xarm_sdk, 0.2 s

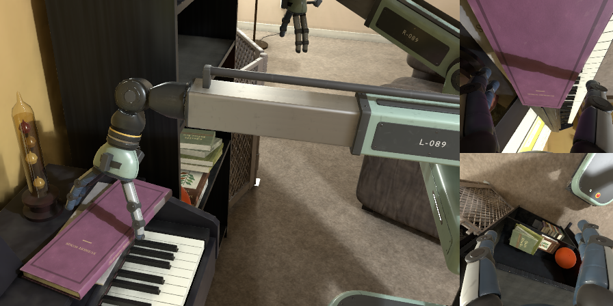R 511 -499 488, 0 0 -100, -50 87 -1, 126, tips 0 -75 146, 12 74 147, -12 74 147. L 791 315 367, 20 37 -91, -95 29 -9, 126, tips 0 88 138, 12 -79 145, -12 -70 147. Camera 431 952 954, 15 -84 -53, -98 -20 4
right.set_servo_cartesian([511.1, -499.3, 487.5, -179.7, 0.1, -150.2])
right.set_gripper_position(850)
right.move_thumb(0.0, -74.9, 145.6)
right.move_index(11.5, 73.6, 146.7)
right.move_middle(-11.5, 73.6, 146.7)
left.set_servo_cartesian([790.7, 315.4, 367.1, -174.3, 24.1, -104.5])
left.set_gripper_position(850)
left.move_thumb(0.0, 88.4, 138.4)
left.move_index(11.5, -78.7, 144.7)
left.move_middle(-11.5, -70.4, 146.6)

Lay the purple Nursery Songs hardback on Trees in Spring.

right.set_servo_cartesian([511.3, -499.3, 487.5, -179.7, 0.1, -150.2])
left.set_servo_cartesian([790.3, 316.6, 357.7, -174.3, 24.1, -104.5])
left.move_thumb(0.0, 88.3, 138.5)
left.move_index(11.5, -78.6, 144.8)
left.move_middle(-11.5, -69.9, 146.9)
